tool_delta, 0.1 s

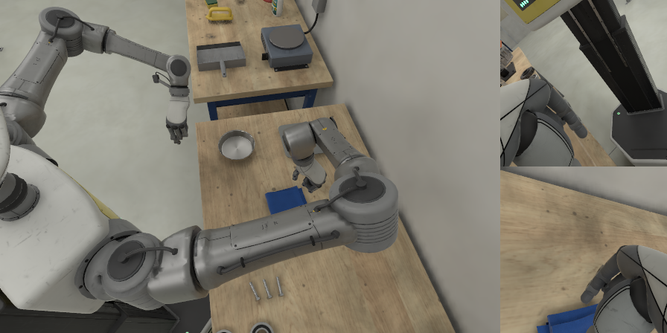R 183 808 422, -23 97 10, 85 25 -47, 28, tips 14 20 134, 16 82 135, 7 47 80, -11 44 71. L -256 758 588, 0 100 -4, 9 4 100, 25, tips 14 -22 134, 17 -79 136, 7 -47 80, -11 -43 71. Camera 1807, 0 86 51, 100 0 0

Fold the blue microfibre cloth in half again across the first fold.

R499501505502495482501t500500500i500500500m500500500r500500500 L500500500500500500501t500500500i500500500m499500500r500499500
